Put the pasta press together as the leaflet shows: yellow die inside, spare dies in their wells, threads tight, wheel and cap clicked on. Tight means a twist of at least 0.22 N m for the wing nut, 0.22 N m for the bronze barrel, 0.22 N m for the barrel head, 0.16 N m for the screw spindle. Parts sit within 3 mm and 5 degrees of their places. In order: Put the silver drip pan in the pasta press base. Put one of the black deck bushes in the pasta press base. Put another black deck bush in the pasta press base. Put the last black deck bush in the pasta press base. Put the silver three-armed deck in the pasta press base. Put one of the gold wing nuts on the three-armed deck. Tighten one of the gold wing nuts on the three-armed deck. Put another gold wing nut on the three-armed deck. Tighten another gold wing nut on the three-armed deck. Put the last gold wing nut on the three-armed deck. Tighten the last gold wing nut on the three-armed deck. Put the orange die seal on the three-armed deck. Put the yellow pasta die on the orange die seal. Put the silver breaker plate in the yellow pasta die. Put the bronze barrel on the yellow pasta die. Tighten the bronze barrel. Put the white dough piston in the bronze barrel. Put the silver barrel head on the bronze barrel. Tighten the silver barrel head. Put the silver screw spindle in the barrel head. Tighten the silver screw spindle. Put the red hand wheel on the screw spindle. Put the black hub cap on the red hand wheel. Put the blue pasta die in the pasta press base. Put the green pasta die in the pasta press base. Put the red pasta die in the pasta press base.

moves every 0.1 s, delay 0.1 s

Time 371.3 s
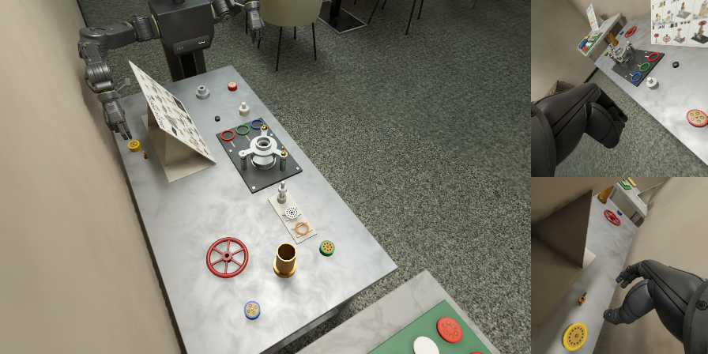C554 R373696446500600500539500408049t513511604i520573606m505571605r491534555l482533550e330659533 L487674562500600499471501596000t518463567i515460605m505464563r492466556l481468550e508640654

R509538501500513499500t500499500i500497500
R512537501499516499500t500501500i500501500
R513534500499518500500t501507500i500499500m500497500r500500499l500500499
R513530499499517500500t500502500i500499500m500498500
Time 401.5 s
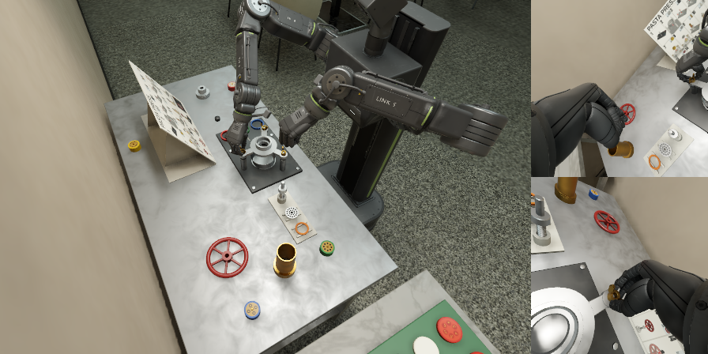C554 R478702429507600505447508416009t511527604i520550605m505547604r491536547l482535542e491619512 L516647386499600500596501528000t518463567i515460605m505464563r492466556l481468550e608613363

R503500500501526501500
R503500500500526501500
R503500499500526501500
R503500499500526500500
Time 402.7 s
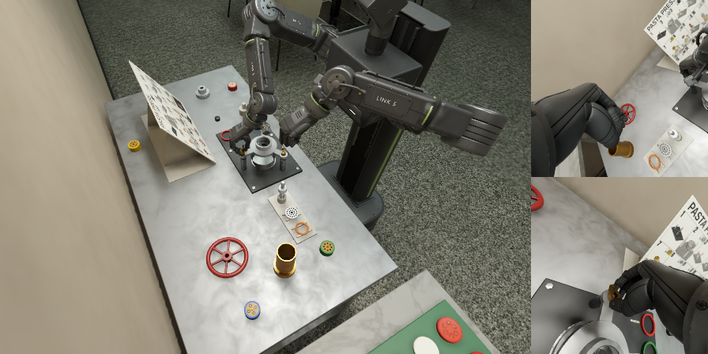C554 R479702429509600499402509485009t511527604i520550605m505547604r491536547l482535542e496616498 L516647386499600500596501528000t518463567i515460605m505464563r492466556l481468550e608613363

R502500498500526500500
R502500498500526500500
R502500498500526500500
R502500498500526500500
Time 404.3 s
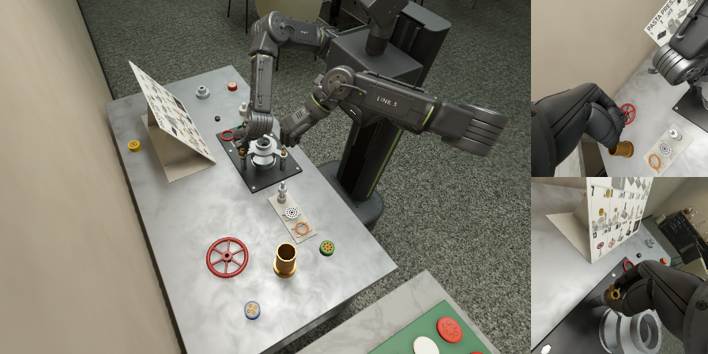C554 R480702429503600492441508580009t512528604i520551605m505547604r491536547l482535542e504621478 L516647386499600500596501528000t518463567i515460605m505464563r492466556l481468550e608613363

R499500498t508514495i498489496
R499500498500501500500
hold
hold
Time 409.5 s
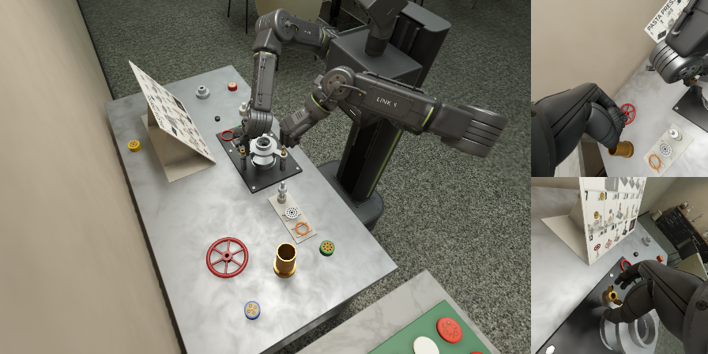C554 R480699429502600491442508581045t513511605i520568606m505567605r491534555l482533550e507617478 L516647385499600500596501528000t518463567i515460605m505464563r492466556l481468550e608613363

R500492500499478506500e491496515
R500494500499477507500e492496514
R501495499499477507500
R500495499499476507500
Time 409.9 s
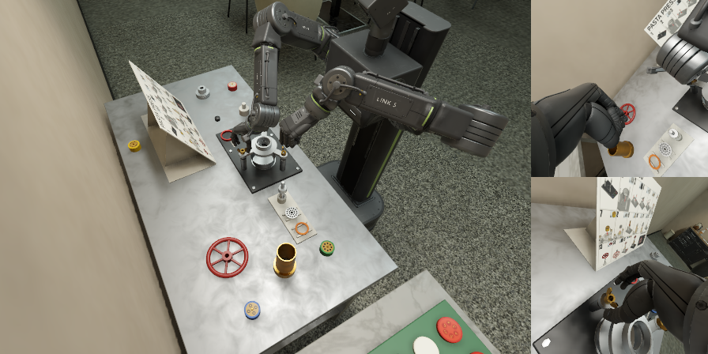C554 R479696428497600491423504564045t513511605i520568606m505567605r491534555l482533550e505614483 L516647385499600500596501528000t518463567i515460605m505464563r492466556l481468550e608613363

R501496500499476506500
R500496500499476506500e496493514
R500496500499477506500
R500496500499477507500
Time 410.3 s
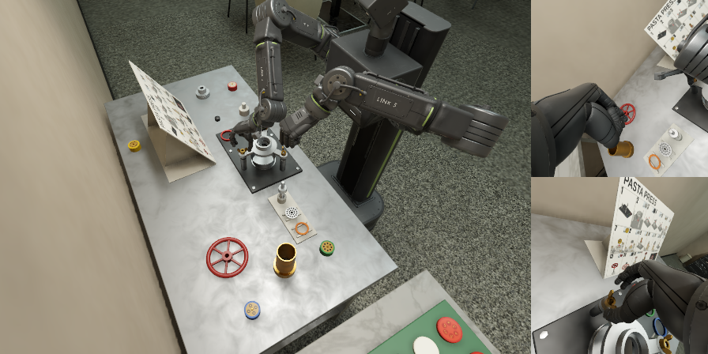C554 R479695428494599489410499544045t513511605i520568606m505567605r491534555l482533550e505612486 L516647385499600500596501528000t518463567i515460605m505464563r492466556l481468550e608613363

R500497500499477507500e495496515
R501497501499476507500e490501518
R500497500499476506500e485506522
R500497500499476506500e481510524
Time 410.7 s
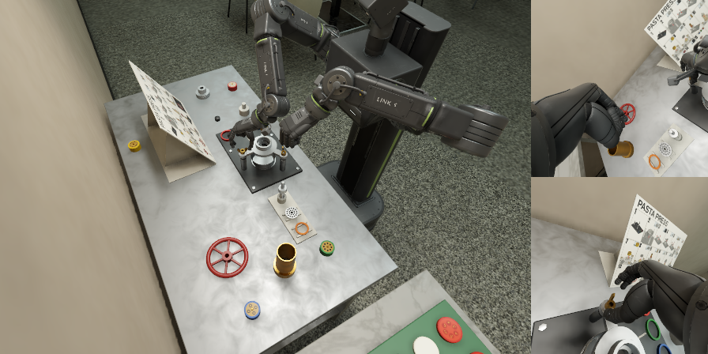C554 R479694427489598486402491517045t513511605i520568606m505567605r491534555l482533550e502611493 L516647385499600500596501528000t518463567i515460605m505464563r492466556l481468550e608613363

R500498500499477506500e480513524
R500498500499477506500e480515525
R500498500498477507500e483513525
R500498500498477507500
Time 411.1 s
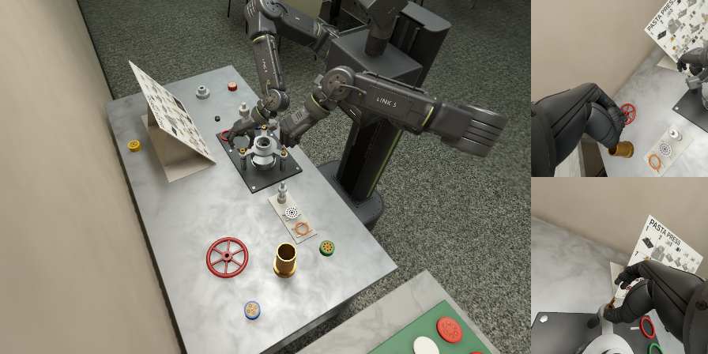C554 R479693427487598482401486495045t513511605i520568606m505567605r491534555l482533550e498614499 L516647385499600500596501528000t518463567i515460605m505464563r492466556l481468550e608613363

R500497500498476507500
R500497500499476506500
R500498500499476506500e487512526
R500498501499477506500e487514527
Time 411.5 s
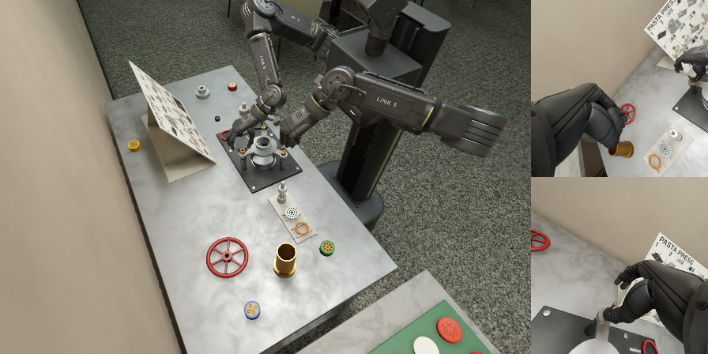C554 R478693426485596477407478470045t513511605i520568606m505567605r491534555l482533550e494616506 L516647385499600500596501528000t518463567i515460605m505464563r492466556l481468550e608613363

R500498500499477506500e486517528
R499498500499477507500e487519528
R500498500499478506500e489518526
R499498500499480506500
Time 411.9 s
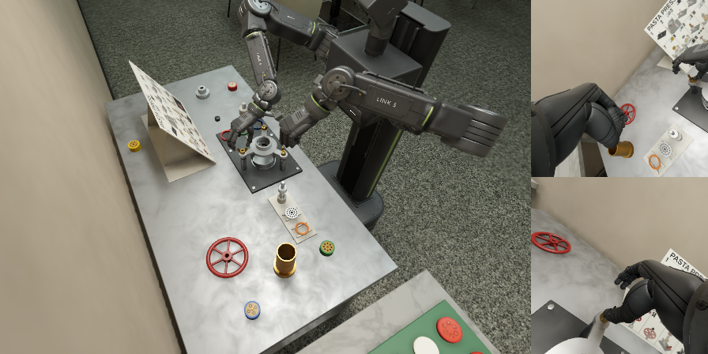C554 R478692426485595473419472448045t513511605i520568606m505567605r491534555l482533550e490620514 L516647385499600500596501528000t518463567i515460605m505464563r492466556l481468550e608613363

R499498501499483505500
R500498501499487503500
R500498501499491502500
hold
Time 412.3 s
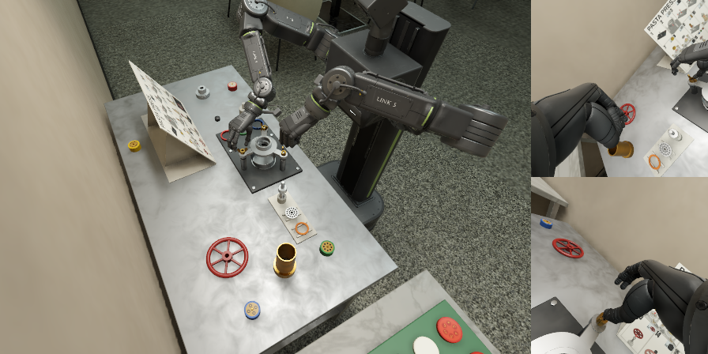C554 R478692425485594469434467432045t513511605i520568606m505567605r491534555l482533550e488624521 L516647385499600500596501528000t518463567i515460605m505464563r492466556l481468550e608613363

hold
hold
hold
Rt500501500
Rt515508500i500509500m500505501r500500501
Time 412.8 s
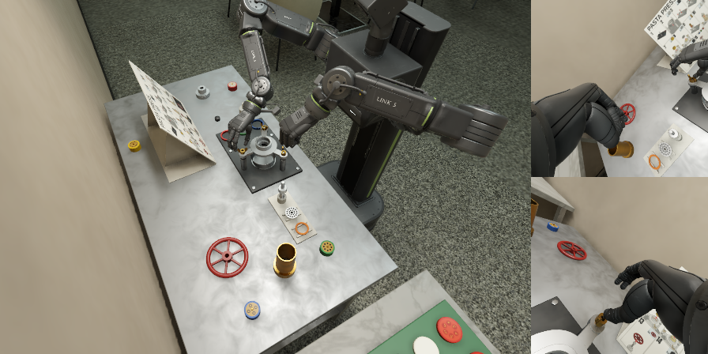C554 R478692425485594468437467430045t513511605i520568606m505567605r491534555l482533550e488624522 L516647385499600500596501528000t518463567i515460605m505464563r492466556l481468550e608613363

Rt537527493i501528494m500518503r500499515l501498505
Rt545545479i502543483m499543494r497523541l497508527
Rt529557466i501538481m498548486r494567539l489539537
Rt497556462i501526482m498536484r494583513l483567518
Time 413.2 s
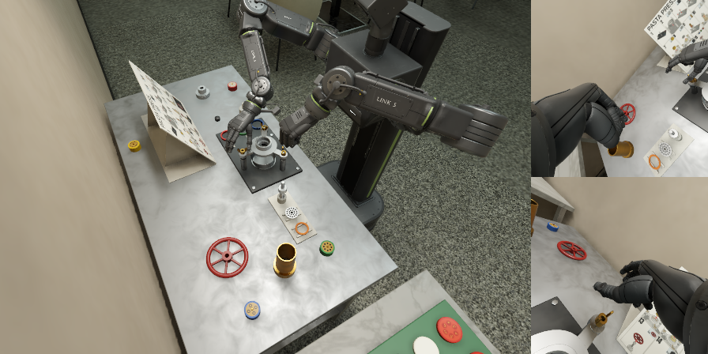C554 R478691425486594468436467430044t560551588i522608593m505607602r489554597l480540577e488624522 L516647385499600500596501528000t518463567i515460605m505464563r492466556l481468550e608613363

Rt486537473m499517489
Rt491516488m500506495l492530489
Rt498500501i496491509m500493505r500505497l499506495
Rt499485510i492466522m499460514r501481510l500495503
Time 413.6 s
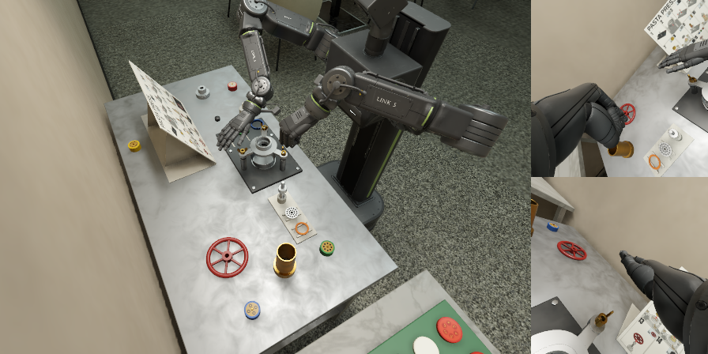C554 R478691425486594468436467430023t550586562i522619583m504623591r485616587l465597578e488624522 L516647385499600500596501528000t518463567i515460605m505464563r492466556l481468550e608613363

Rt489474512i492439523m500424498r504438508l507463509
Rt478464506i496434512m501426471r506421477l514440490
Rt474465496i499455501m502454458r505442460l513445470
Rt481475494r503476464l513473467
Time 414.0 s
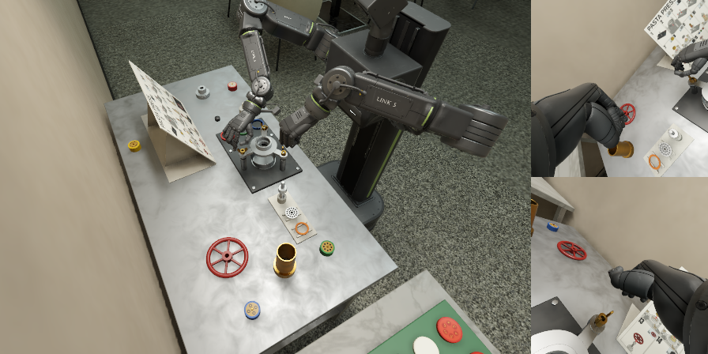C554 R478692425486594468436467430000t534557574i514555608m504543583r490543584l471545580e488624522 L516647385499600500596501528000t518463567i515460605m505464563r492466556l481468550e608613363

Ri500494499l505495479
Rt495495499i500497500m501500496r500499494
R501500501t497497498i501496499r500500496
R501503501m500500499r500501497l500500498
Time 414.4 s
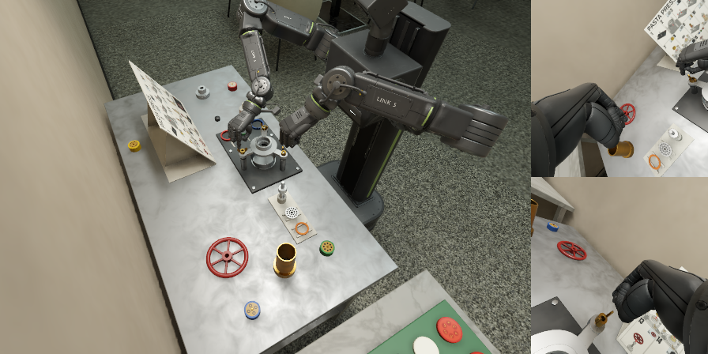C554 R478691425486594468436467430000t519539569i514543606m505537563r492533558l481532551e488624522 L516647385499600500596501528000t518463567i515460605m505464563r492466556l481468550e608613363

R502506501t499499499i500499500
R501509501
R501512501i500501500
R500514501
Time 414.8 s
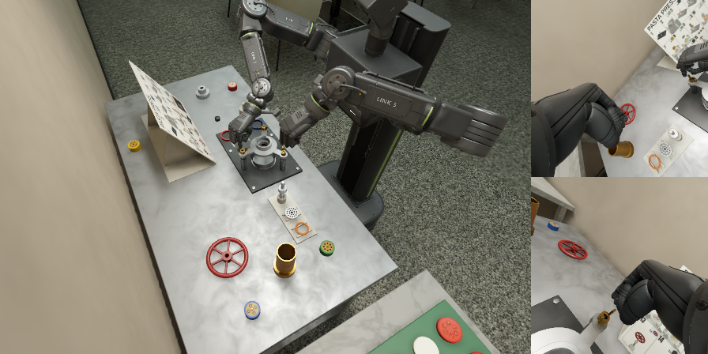C554 R478693425486594468436467430000t518537568i514540605m505537562r492534556l481532550e488626522 L516647385499600500596501528000t518463567i515460605m505464563r492466556l481468550e608613363

R500515501
R501514502e497509496
R501512502
R501510502
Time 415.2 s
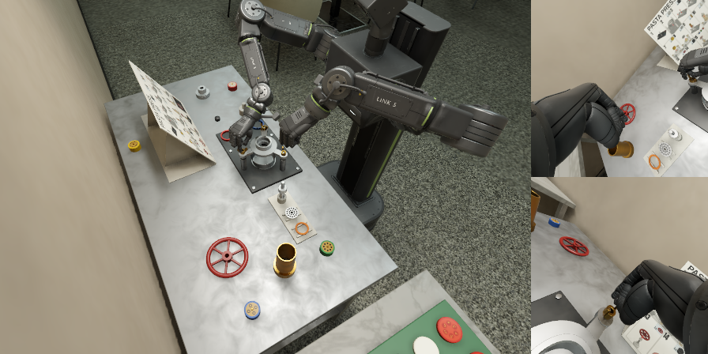C554 R478698425486594468436467430000t518537568i515540604m505537562r492534556l481532550e486629521 L516647385499600500596501528000t518463567i515460605m505464563r492466556l481468550e608613363

R500507501
R500504501
hold
hold
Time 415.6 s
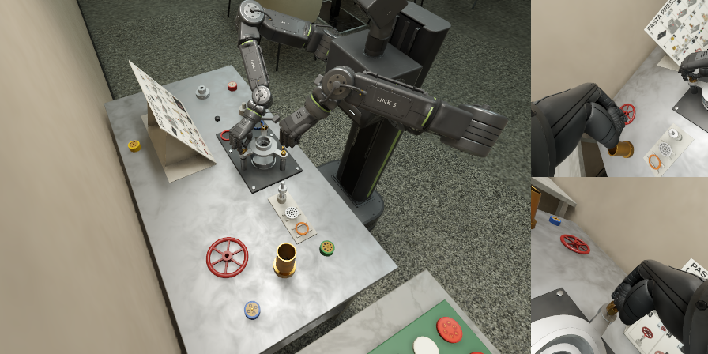C554 R478701426485594468436467430000t518537568i515540604m505537562r492534556l481532550e486631521 L516647385499600500596501528000t518463567i515460605m505464563r492466556l481468550e608613363

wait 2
R499500502
R497500504
R495500505
R495499506e498505507
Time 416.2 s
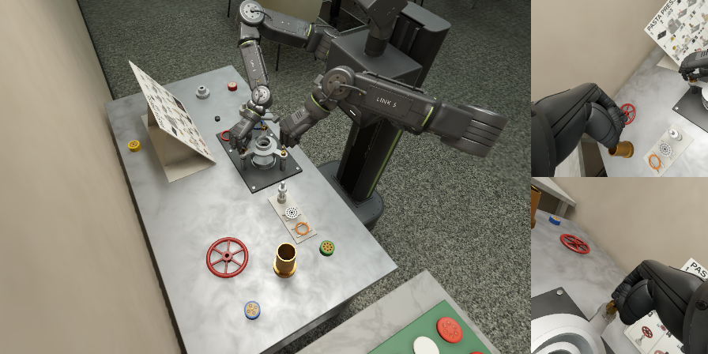C554 R477701426485594468436467430000t518537568i515540604m505537562r492534556l481532550e486631521 L516647385499600500596501528000t518463567i515460605m505464563r492466556l481468550e608613363

R496499506e497507509
R496499507e497509510
R498499507e498507509
R498499508i499503501e500504509
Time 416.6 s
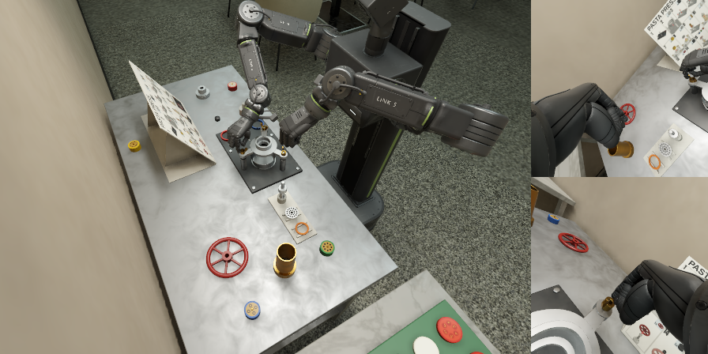C554 R476701428486594468437467430000t518537568i515540604m505537562r492534556l481532550e485633524 L516647385499600500596501528000t518463567i515460605m505464563r492466556l481468550e608613363

R499499509e500502508
R500500509e501501507
R501499509e500501507
R503499509
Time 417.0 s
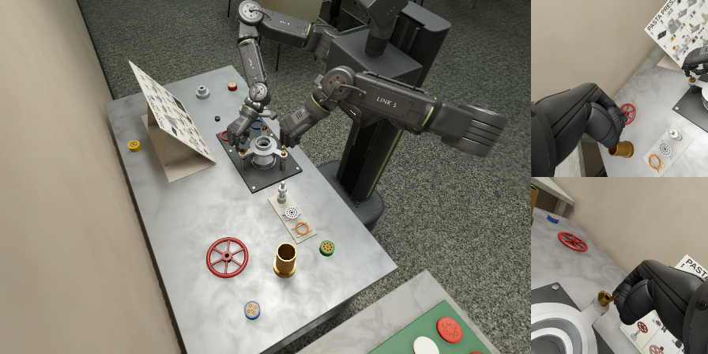C554 R476701430485594468437467430000t518537568i514544606m505537562r492534556l481532550e485634526 L516647385499600500596501528000t518463567i515460605m505464563r492466556l481468550e608613363

R504499508i500498499
R505500508i500497499
R506500507i500495499
R507499506i501493498
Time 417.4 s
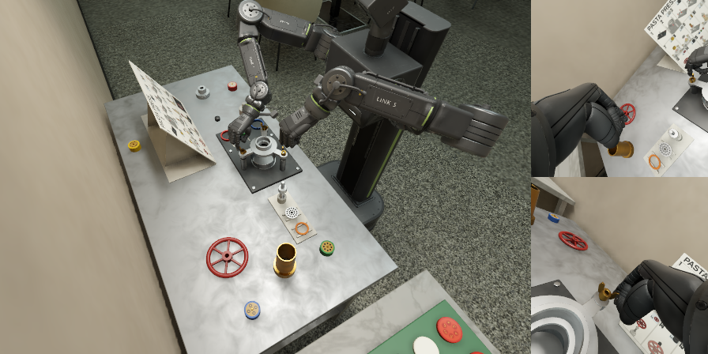C554 R476701432485594468436467430000t518537568i513546606m505537562r492534556l481532550e485634529 L516647385499600500596501528000t518463567i515460605m505464563r492466556l481468550e608613363

R508499504
R508499503i501494498
R509499501i501493498
R509499500i501492498
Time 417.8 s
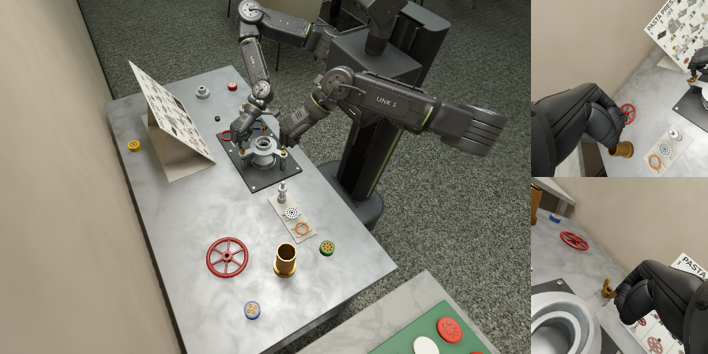C554 R478701433485594468436467431000t518537568i514544606m505536562r492534556l481532550e485634530 L516647385499600500596501528000t518463567i515460605m505464563r492466556l481468550e608613363

R509499499
R510500497i502491496
R510500495i502491496
R509500494i501493497
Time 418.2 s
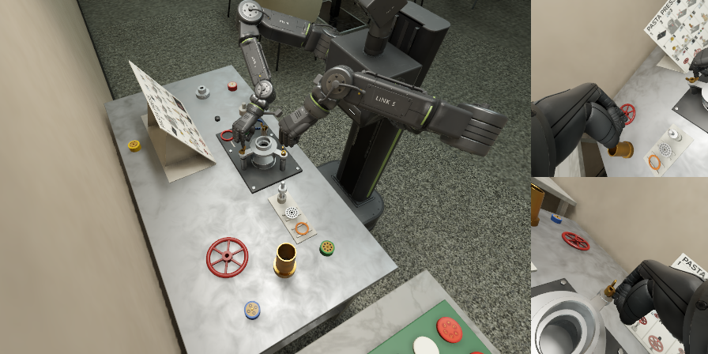C554 R480701433485594468436467431000t518537568i515539604m505536562r492534556l481532550e485634529 L516647386499600500596501528000t518463567i515460605m505464563r492466556l481468550e608613363

R507500495i500497499
R506500494i500498499
R505499494i500498499
R504499493
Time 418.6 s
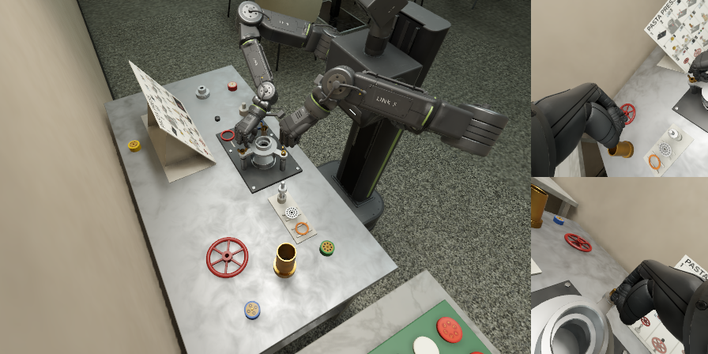C554 R482701431486594468436467430000t518537568i516534602m505536562r492534556l481532550e485635527 L516647386499600500596501528000t518463567i515460605m505464563r492466556l481468550e608613363

R502499493
R501500493
R499500493
R499500493e501497490
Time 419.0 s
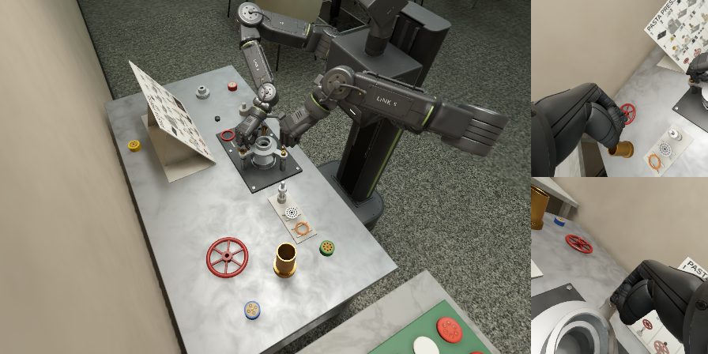C554 R483701429486594468436467430000t518537568i516532601m505536562r492534556l481532550e484635525 L516647386499600500596501528000t518463567i515460605m505464563r492466556l481468550e608613363

R498500493i500502501e501496491
R497499494e501497492
R495499495i499503501
R494500496
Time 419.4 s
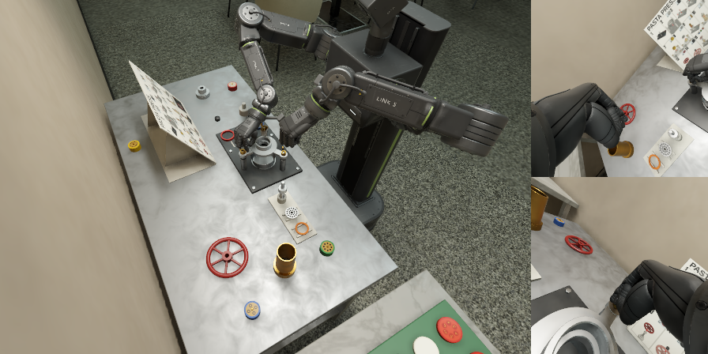C554 R482701427486594468437467430000t518537568i516531600m505536562r492534556l481532550e485634522 L516647386499600500596501528000t518463567i515460605m505464563r492466556l481468550e608613363

R493500497i499504502
R492500499
R492500500
R492500502i499504502
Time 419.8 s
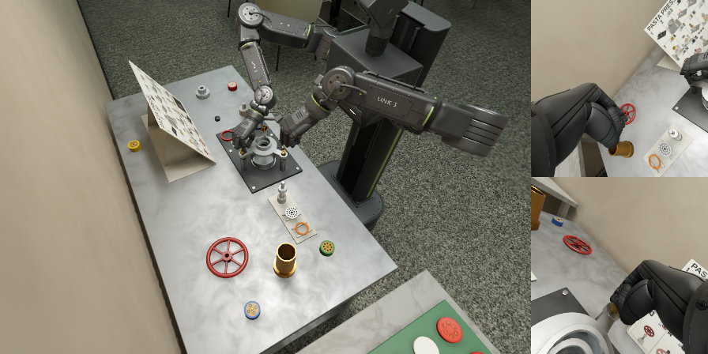C554 R480701426486594468437467430000t518537568i516532601m505536562r492534556l481532550e485634522 L516647385499600500596501528000t518463567i515460605m505464563r492466556l481468550e608613363

R492500503
R492500504
R492500505i499504502
R492500506
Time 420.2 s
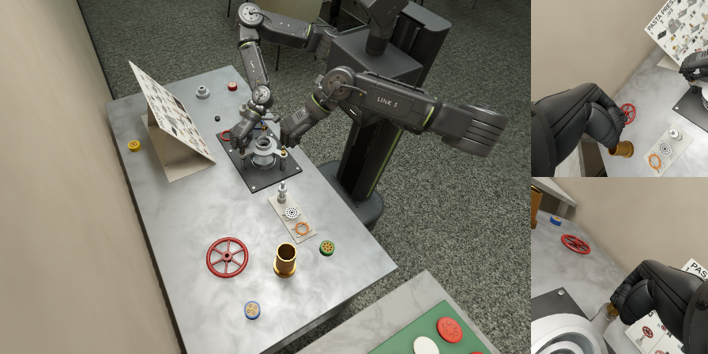C554 R478701426486594468437467430000t518537568i516533601m505536562r492534556l481532550e485634522 L516647385499600500596501528000t518463567i515460605m505464563r492466556l481468550e608613363

R493501507
R493501508i499504502
R495501509i499504501
R496500509
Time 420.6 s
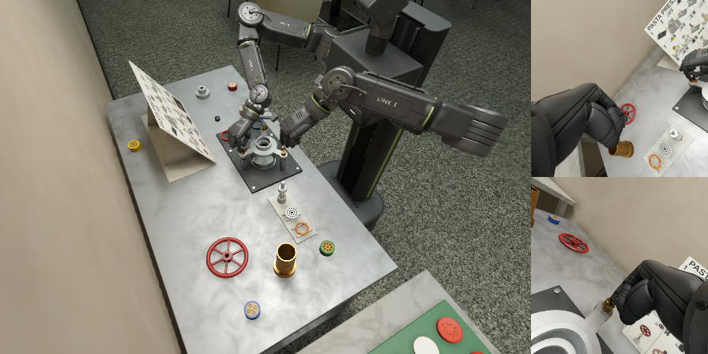C554 R476701427486594468436467430000t518537568i516533602m505536562r492534556l481532550e485634524 L516647385499600500596501528000t518463567i515460605m505464563r492466556l481468550e608613363

R498500510i499505502
R499500511i499504502
R501500511i499503501
R504500510
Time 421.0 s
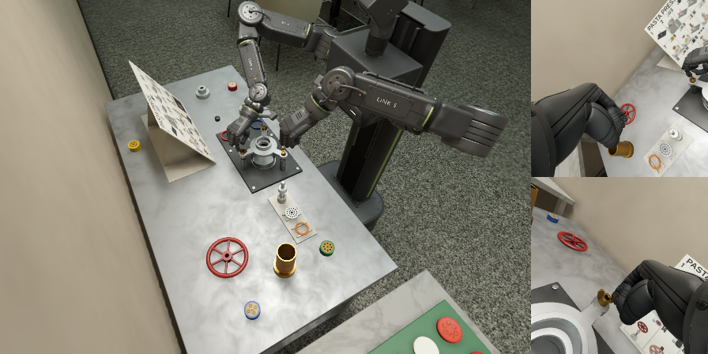C554 R475701430485594468436467430000t518537568i514540604m505536562r492534556l481532550e485635527 L516647385499600500596501528000t518463567i515460605m505464563r492466556l481468550e608613363

R505499508
R506499507i501493497
R506499506i502491497
R507500506i502489496
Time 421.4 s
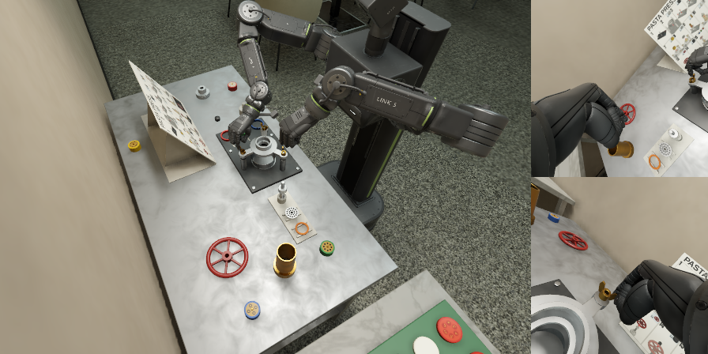C554 R477701432485594468436467430000t518537568i514543605m505536562r492534556l481532550e485635529 L516647385499600500596501528000t518463567i515460605m505464563r492466556l481468550e608613363

R508500505i502490496
R509500504i501493497e501497498
R509499502i501492497e501496496
R509499500i501493497e501497495
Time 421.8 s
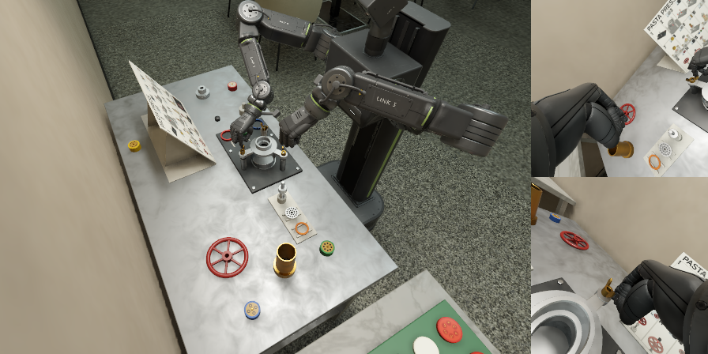C554 R478701433485594468436466431000t518537568i516537603m505536562r492534556l481532550e485635530 L516647386499600500596501528000t518463567i515460605m505464563r492466556l481468550e608613363

Ri501491496e500499496
hold
Ri501494497
Ri500498499
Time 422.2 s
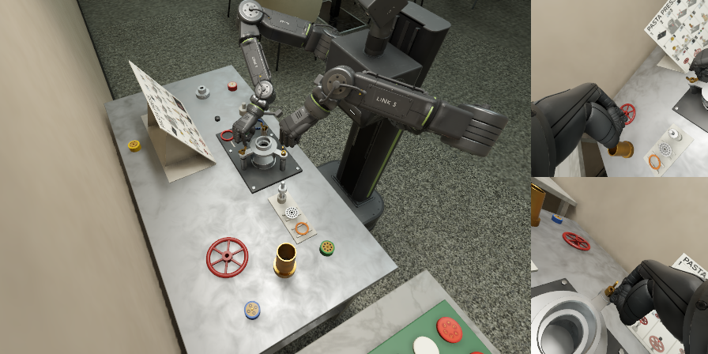C554 R480701433485594468436467430000t518537568i516531601m505536562r492534556l481532550e485634529 L516647386499600500596501528000t518463567i515460605m505464563r492466556l481468550e608613363

Ri501497498
Ri500500499
R500500500i499502501
R498500500501500501500i498507504
R496501499i498509505
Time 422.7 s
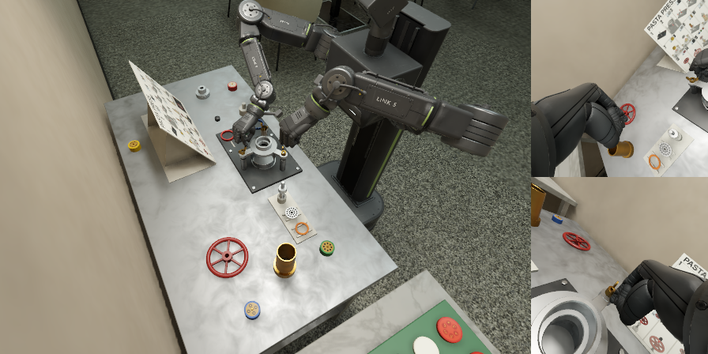C554 R480701433486594468436467430000t518537568i516530600m505536562r492534556l481532550e485634529 L516647385499600500596501528000t518463567i515460605m505464563r492466556l481468550e608613363

R494501497
R495502496i499504501
R497502495i500502501
R500501495
